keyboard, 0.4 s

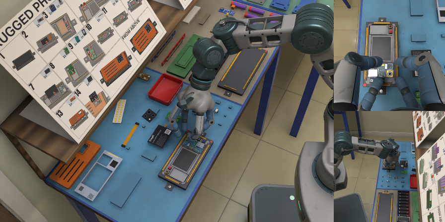R -12 995 635, -25 87 -43, -30 35 89, 45, tips 0 -32 157, 32 0 157, 0 32 157, -32 0 157. Base. Camera 1061, -6 81 58, 100 8 0

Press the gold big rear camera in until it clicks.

> a24 f5
